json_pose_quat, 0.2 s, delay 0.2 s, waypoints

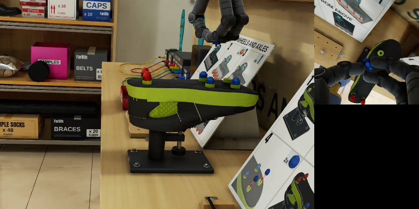R 723 -76 269, 3 -4 -100, 48 -88 5, 3, tips 0 -16 159, 15 16 161, -15 4 158. Base. Camera 473 -968 359, 14 96 -26, 99 -13 7
{"arm": {"position": [0.723, -0.076, 0.269], "rotation": [0.026, 0.968, 0.248, 0.009], "gripper": 0.003, "thumb": [0.000, -0.016, 0.159], "index": [0.015, 0.016, 0.161], "middle": [-0.015, 0.004, 0.158]}, "base": [0.000, 0.000, 0.000]}

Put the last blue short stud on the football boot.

{"arm": {"position": [0.739, -0.103, 0.254], "rotation": [0.029, 0.970, 0.241, 0.008], "gripper": 0.000, "thumb": [0.000, -0.013, 0.157], "index": [0.015, 0.010, 0.158]}, "base": [0.000, 0.000, 0.001]}
